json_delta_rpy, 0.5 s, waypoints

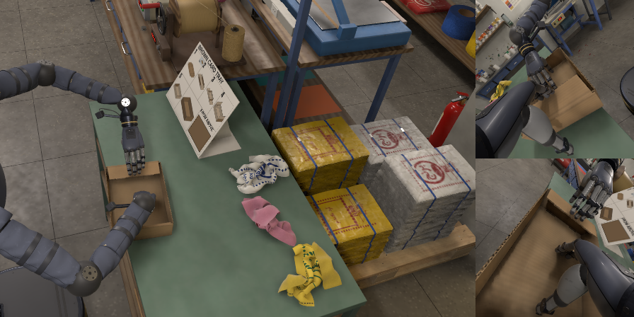R 522 -55 855, 1 3 -100, 22 98 3, 96, tips 15 -13 122, 21 106 124, 4 107 125, -13 107 122, -28 105 102. L 533 145 912, -2 -18 -98, 10 98 -18, 96, tips 15 12 123, 21 -106 124, 4 -106 125, -12 -107 121, -28 -105 102. Base. Camera 313 -1116 2270, 33 62 -72, 93 -36 11

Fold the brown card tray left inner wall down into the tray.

{"right": {"position": {"x": -1.1, "y": -0.7, "z": -18.2}, "rotation": {"roll": -0.6, "pitch": 1.1, "yaw": 0.0}, "thumb": {"thumb_x": -0.1, "thumb_y": 5.8, "thumb_z": 1.2}, "index": {"index_x": -0.1, "index_y": 0.0, "index_z": 0.0}, "middle": {"middle_x": -2.0, "middle_y": 3.0, "middle_z": 2.0}, "ring": {"ring_x": 0.1, "ring_y": 0.2, "ring_z": -0.1}, "little": {"little_x": 0.0, "little_y": 0.2, "little_z": 0.2}}, "left": {"position": {"x": 6.6, "y": -2.9, "z": -3.5}, "rotation": {"roll": 0.2, "pitch": 0.2, "yaw": 0.0}, "grip": 0.85, "thumb": {"thumb_x": 0.0, "thumb_y": -10.0, "thumb_z": 1.0}, "index": {"index_x": 0.0, "index_y": 10.6, "index_z": 1.3}, "middle": {"middle_x": 0.1, "middle_y": 12.2, "middle_z": 0.4}, "ring": {"ring_x": 0.0, "ring_y": 12.5, "ring_z": 0.1}, "little": {"little_x": 1.0, "little_y": 9.5, "little_z": 4.8}}}
